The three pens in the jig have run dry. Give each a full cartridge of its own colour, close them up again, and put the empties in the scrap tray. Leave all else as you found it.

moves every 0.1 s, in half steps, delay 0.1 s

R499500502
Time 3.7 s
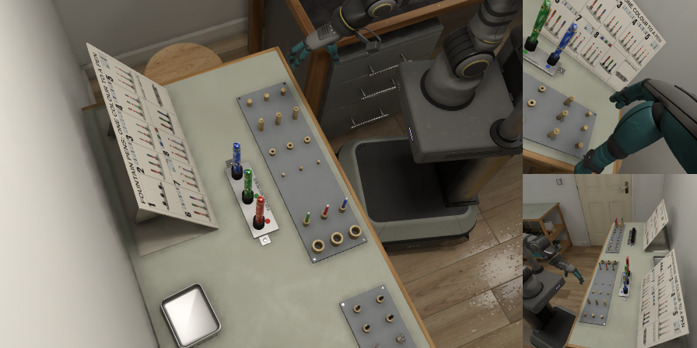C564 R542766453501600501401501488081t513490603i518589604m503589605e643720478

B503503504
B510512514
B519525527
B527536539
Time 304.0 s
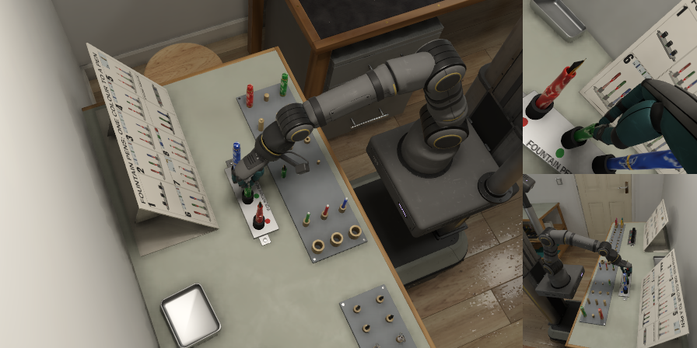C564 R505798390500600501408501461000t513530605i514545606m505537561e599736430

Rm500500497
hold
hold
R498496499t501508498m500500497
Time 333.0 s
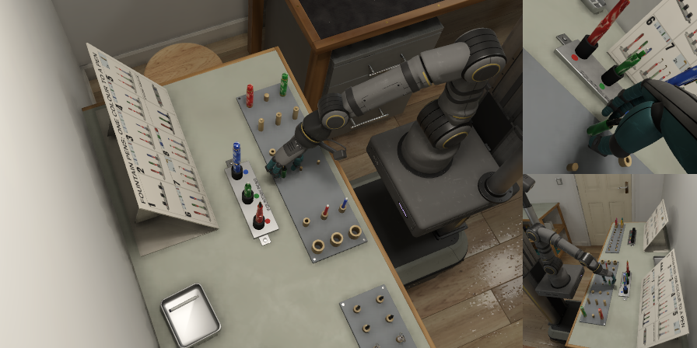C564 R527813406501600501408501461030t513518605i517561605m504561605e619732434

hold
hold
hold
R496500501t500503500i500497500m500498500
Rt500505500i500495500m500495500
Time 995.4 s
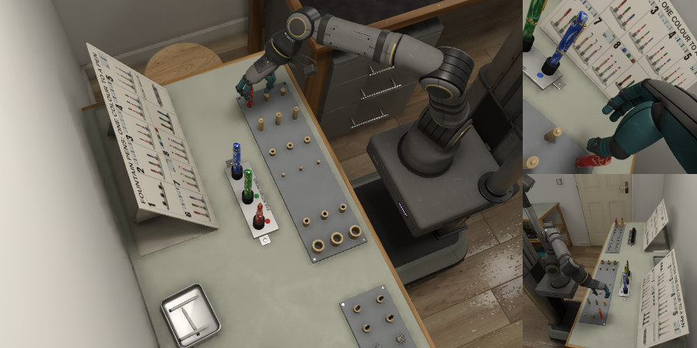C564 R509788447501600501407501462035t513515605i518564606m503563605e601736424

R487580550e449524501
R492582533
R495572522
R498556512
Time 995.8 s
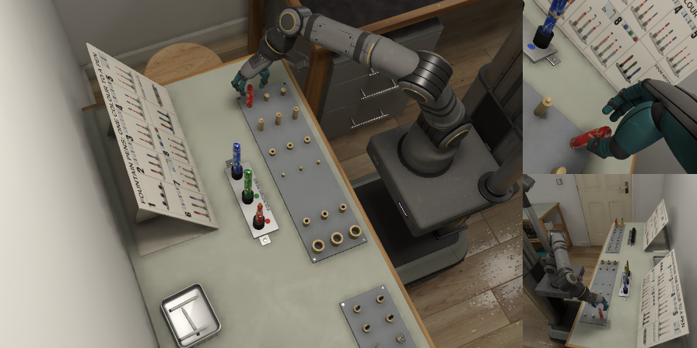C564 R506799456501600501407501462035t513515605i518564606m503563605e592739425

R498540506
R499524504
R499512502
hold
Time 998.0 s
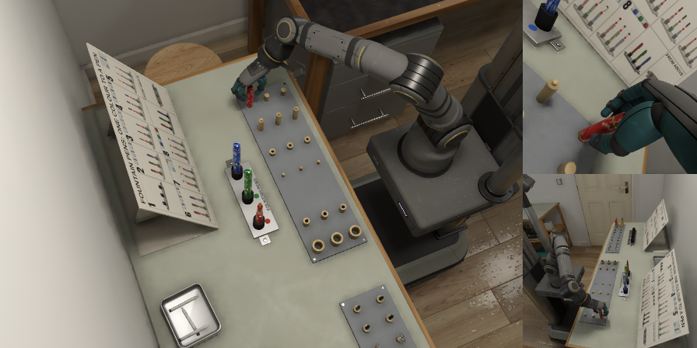C564 R505807457501600501407501462025t513521604i518558605m503560605e589741425

Rt500504500i500495500m500495500
Rt500504500i500495500m500495500
Rt500504500i500495500m500495500
Rt500504500i500494500m500495500
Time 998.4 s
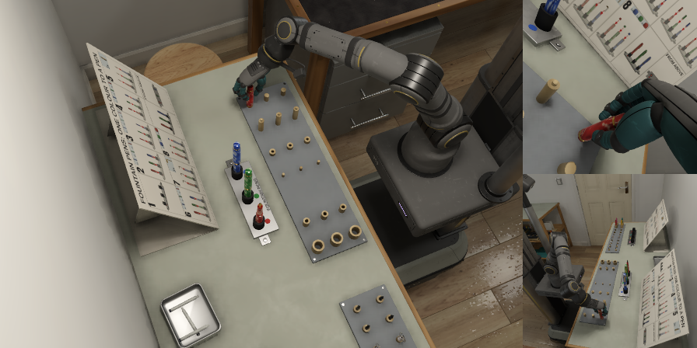C564 R505807457501600501407501462014t513526604i518551606m503553605e589741425

Rt500502499i500497499m500499499
Rt501509497i499494497m500498498
Rt501515495i499491496m500496498
Rt501516494i499491496m500495498
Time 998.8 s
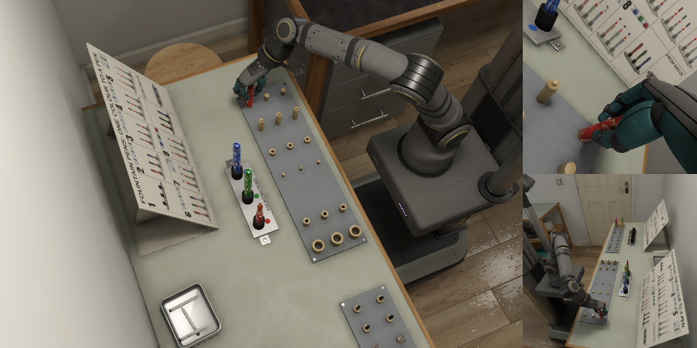C564 R505807457501600501407501462011t513527604i518549605m503552605e589741425

Rt501510497i499495498m500496499
hold
Rm501495498
Ri500494498
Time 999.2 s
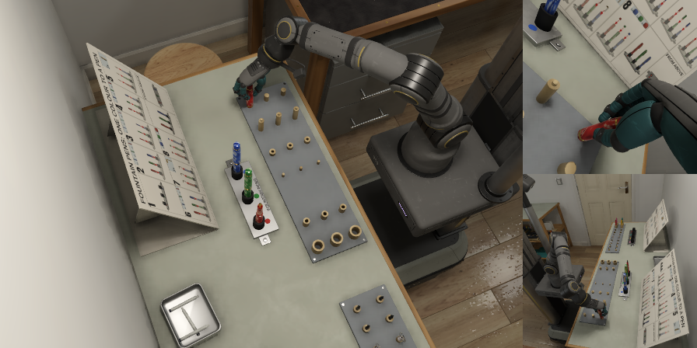C564 R505807457501600501407501462010t513528604i517549605m503553605e589741425

hold
hold
Rt500505499i500497499m500498499
Rt499500500i499500500m499500500
Rt500499500i499501500m500501500
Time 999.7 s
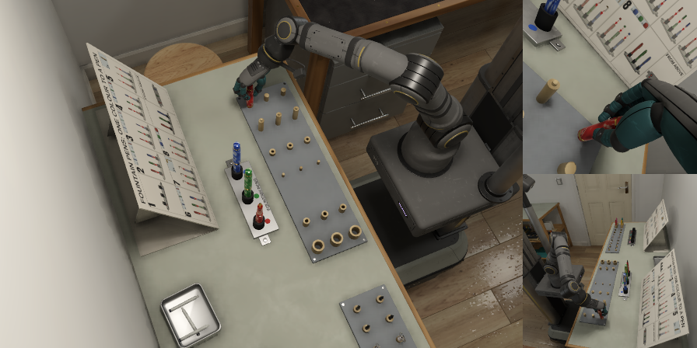C564 R505807457501600501407501462010t513528604i518549605m503553605e589741425

Rt500499500i500502500m500502500
Rt500498500i500502500m500502500
Rt500498500i500503500m500503500
Rt500495500i500507500m500505500
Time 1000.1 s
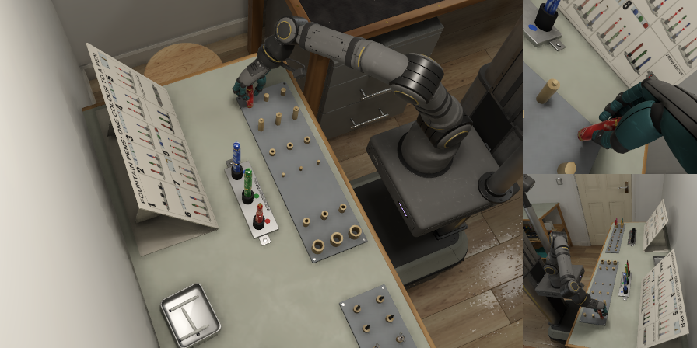C564 R505807457501600501407501462015t513525604i517552605m503555605e589741425

Rt500495500m500504500
hold
hold
R499500502
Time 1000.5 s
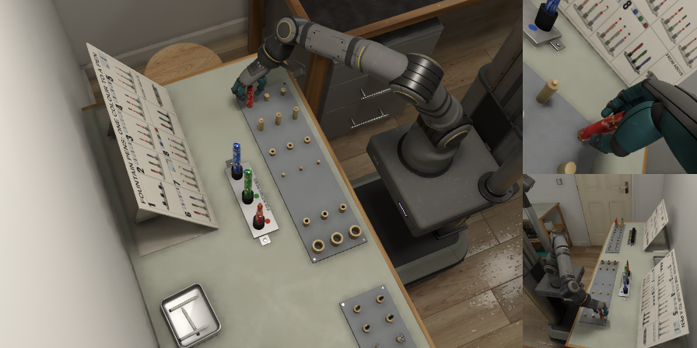C564 R505807457501600501407501462025t513521604i518558605m503559605e589741425

R497500503
Rm501500500
hold
hold
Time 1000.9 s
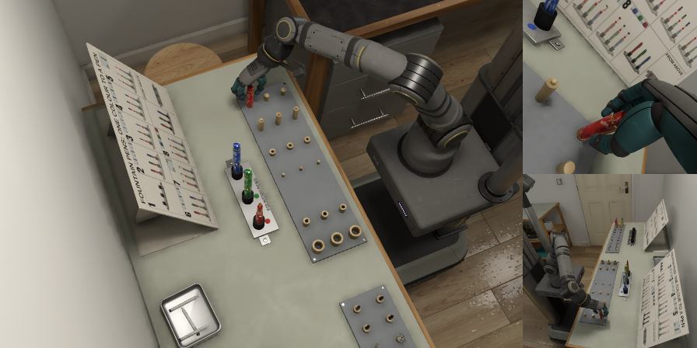C564 R505807457501600501407501462026t513520604i518558605m504559605e589741425

R499500502
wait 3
Rt500503500i500498500m500497500
Rt500505500i500496500m500495500
Rm500495500
Rt500504500i500496500m500494500
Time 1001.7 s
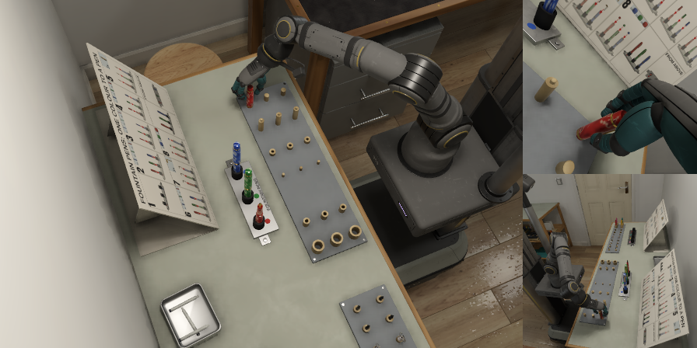C564 R505807458501600501407501462021t513523604i518556605m504557606e589741425

Rt500504500i500496500m500494500
Rt500504500i500496500m500494500
Rt500499500i500501500m500494500
Rt500504499i500498499m500499499
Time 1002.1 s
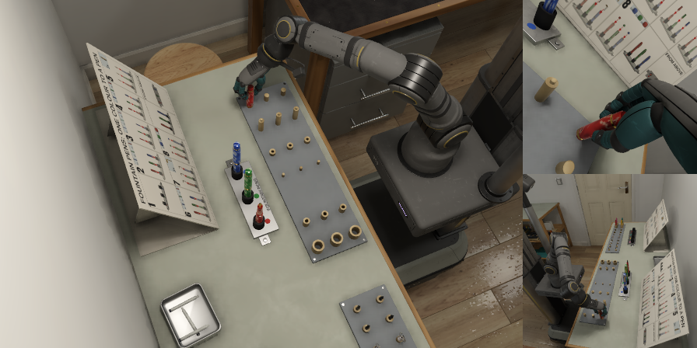C564 R505807458501600501407501462013t513526605i518553605m504550606e589741425

Rt501511497i500494498m500498498
Rt501513496i500493498m500498498
Rm500496498
Ri499492498
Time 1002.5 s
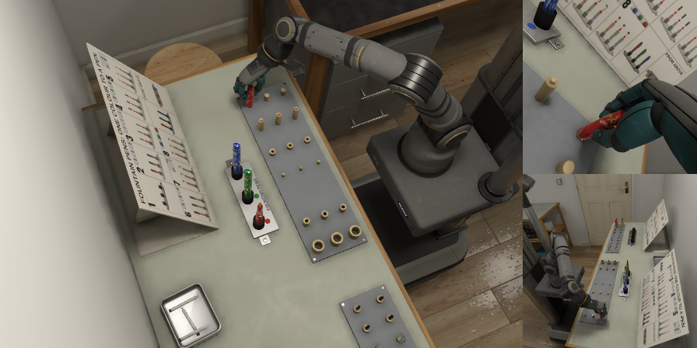C564 R505807458501600501407501462011t513527604i518553605m504550605e589741425

hold
Ri499491497m500495498
R498496499t501511496
R498490499t501512496
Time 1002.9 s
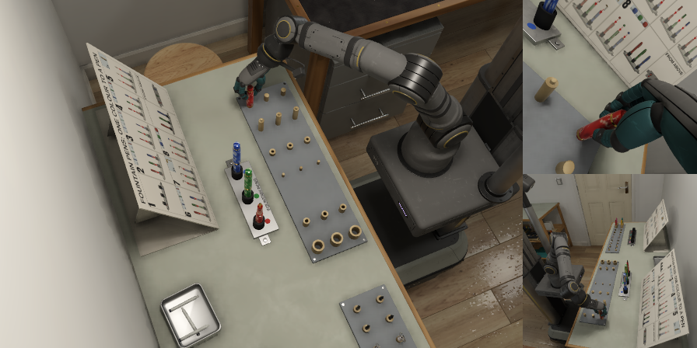C564 R505807458501600501407501462011t513528604i517553605m503549605e589741425

R498480499t501513496
R500470500
R500452494i500491497
R499436483
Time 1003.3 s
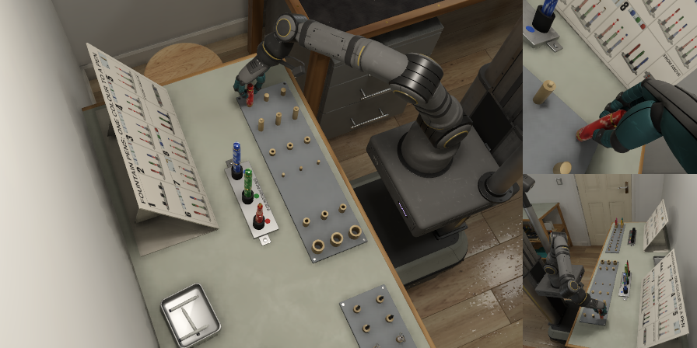C564 R505805458501600501407501462010t513527604i517552605m503549605e589741425

R502430465t501514495e531486488
R505434449i499490497
R510440434
R510442426t501514495
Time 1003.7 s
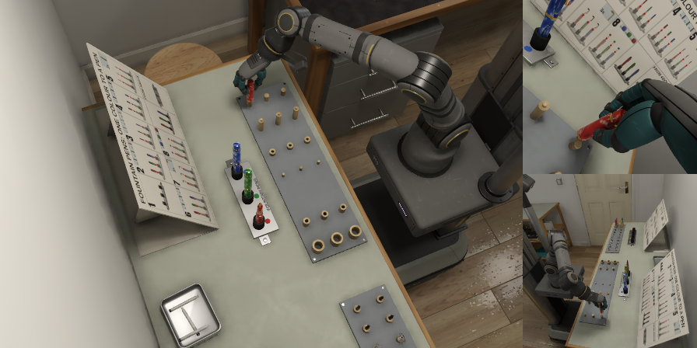C564 R505795453500600501407501462010t513528604i518552605m503549605e593739424

R507444423t501515495i499489496
R505444422
R508452419
R513460416e542486498
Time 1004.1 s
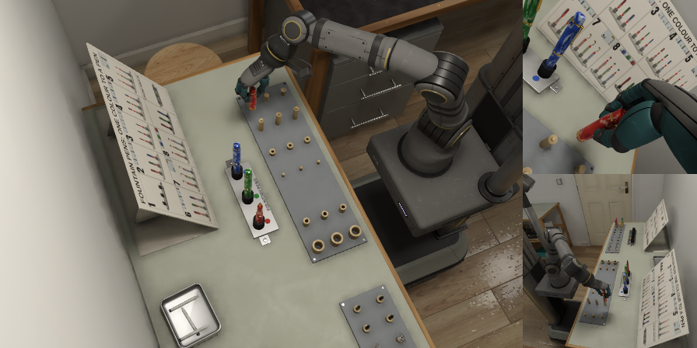C564 R507786442500600502407501462010t512528604i518552605m503549605e601736423

R519470412
R522478408
R524480409
R524480413e538490518
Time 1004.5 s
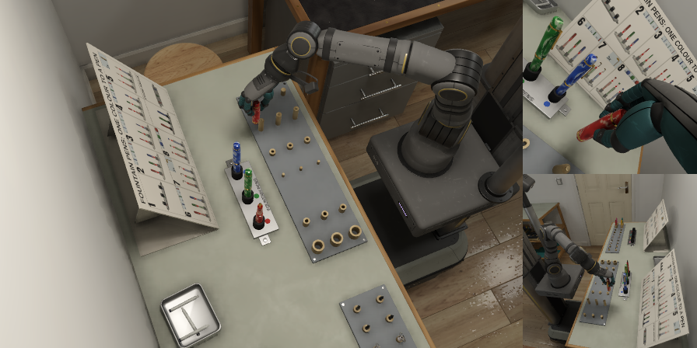C564 R509781428500600502407501462010t512528604i517552605m503549605e608734423

R524478413e533494502
R527476412
R527476410
R528476408
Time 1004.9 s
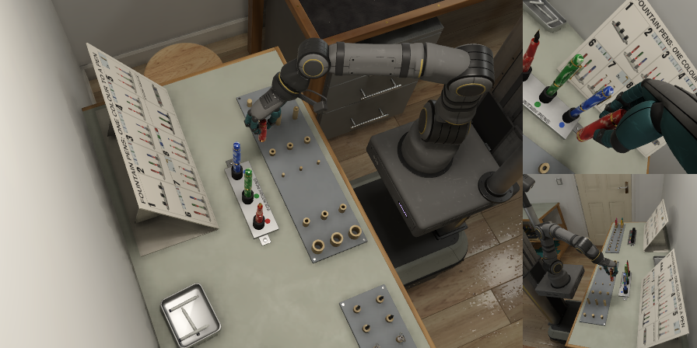C564 R513777414500600501407501463010t512528604i517552605m503549605e614732424

R527476410
R527474410
R527474410
R526474410
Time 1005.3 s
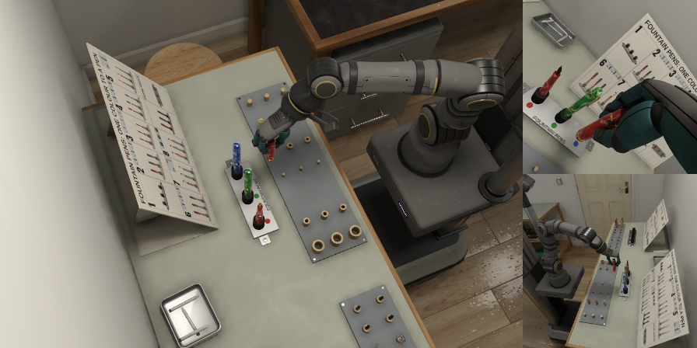C564 R518774400500600501407501462010t512528604i517552605m503549605e618734417

R523478411
R515482417
R492488422
R466494433
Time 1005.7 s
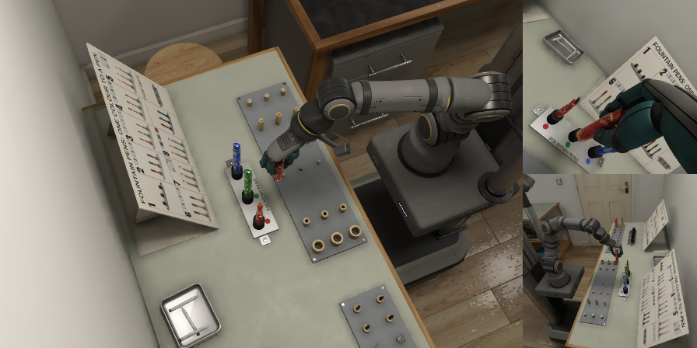C564 R521770386500600501407501462010t512528604i517552605m503549605e620735410

R450500445
R448504459
R458504473
R468504482
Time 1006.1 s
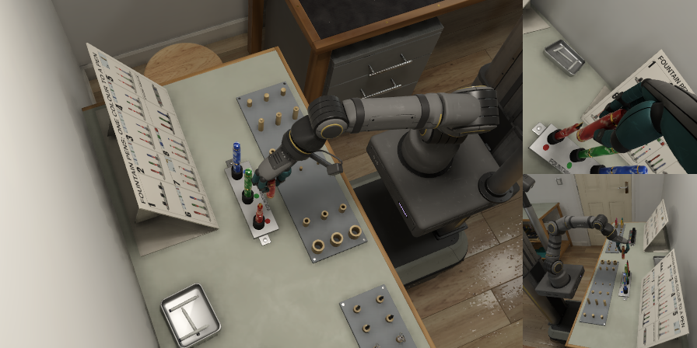C564 R516769376501600502407501462010t512528604i517552605m503549605e613739405

hold
R489500495
hold
R498498501
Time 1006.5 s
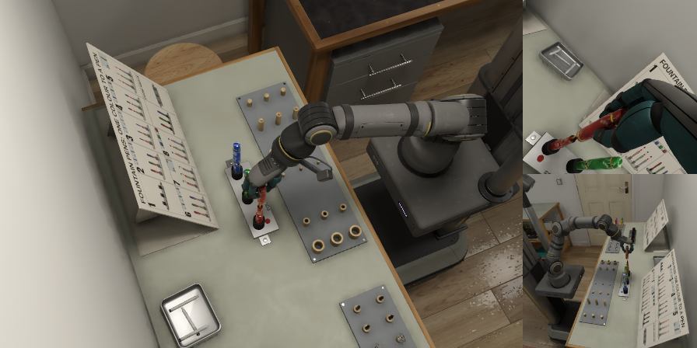C564 R512770374501600501407501462010t512528604i517552605m503549605e609741402

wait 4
R499500504
Rt503515495i499489496
hold
hold
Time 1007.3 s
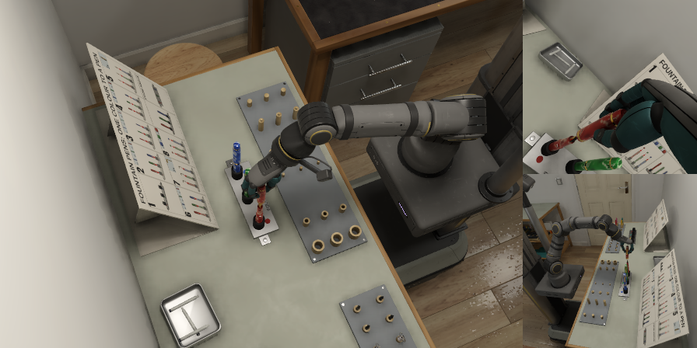C564 R512770374501600501407501462010t512528604i517552605m503549605e609741402

hold
R499502502498500501500
R499508504496500501500
R499512504
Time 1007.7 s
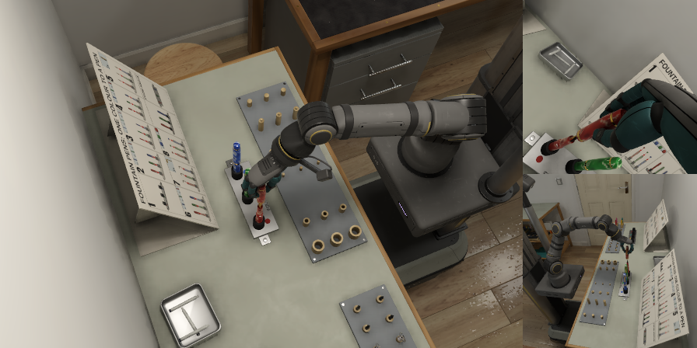C564 R512770374500600501407501462010t513528604i517552605m503549605e609740402

R499518504
R498522501
R500526500e506502494
R498524499
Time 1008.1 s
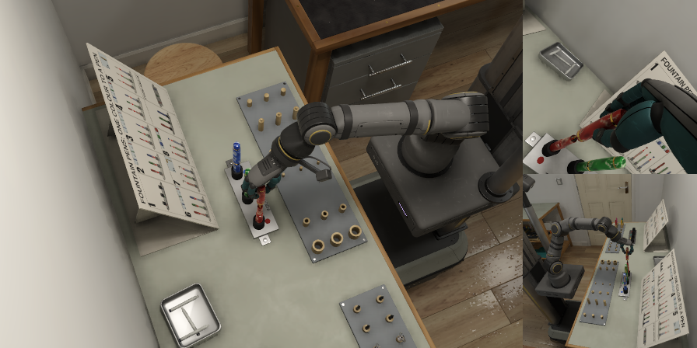C564 R512772374500600499407500462010t513528604i517552605m503549605e610740403

R498520499
R498514499t501515495i500488496
hold
hold
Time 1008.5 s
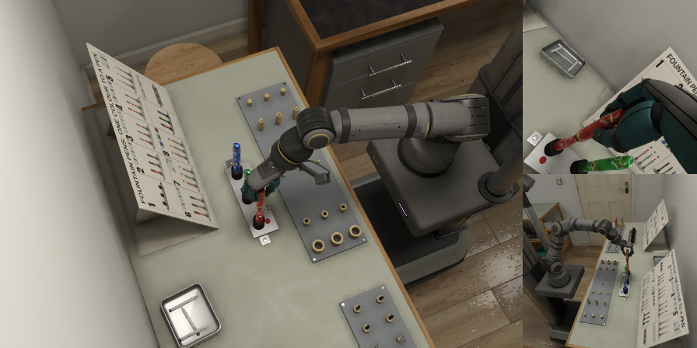C564 R512776374500600499407500462010t513528604i517552605m503549605e611740402

hold
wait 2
R499500502
R499502502
R499506502
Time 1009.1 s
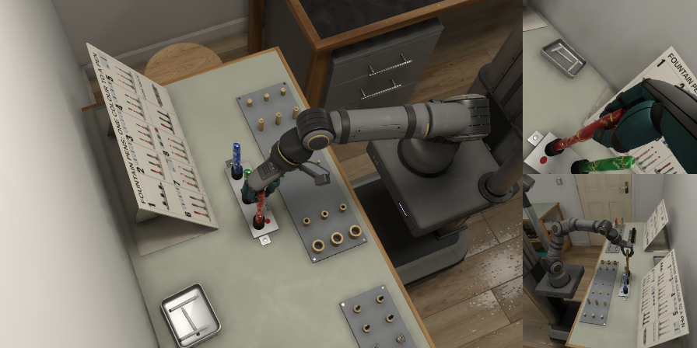C564 R512776374500600499407500462010t512528604i517552605m503549605e611740402

R499510502
R499514502
R499514502
R499514502
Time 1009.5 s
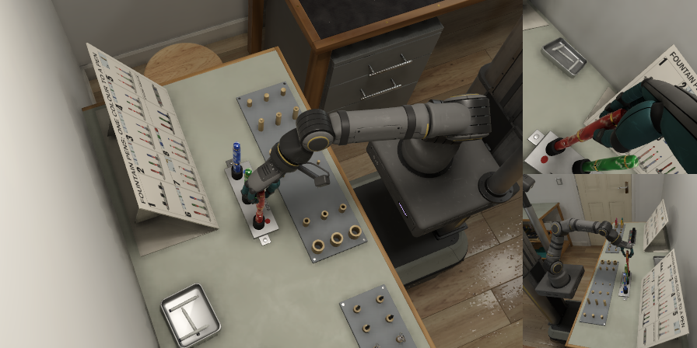C564 R512778374500600499407500462010t512528604i517552605m503549605e611740402

R499514502
R499514502
R498514501
R498514501
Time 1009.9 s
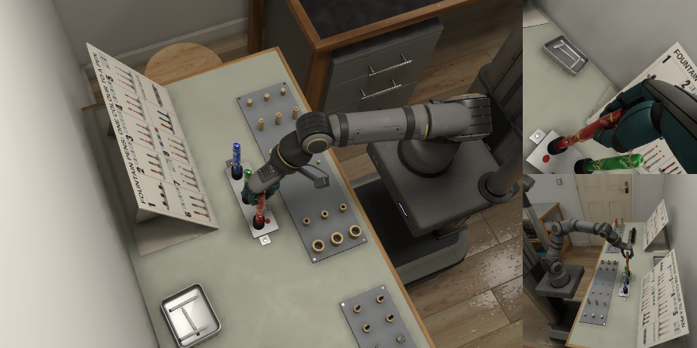C564 R512780374500600499407500462010t512528604i517552605m503549605e611740402

R498514501
R498516501
R499516502
R499516502
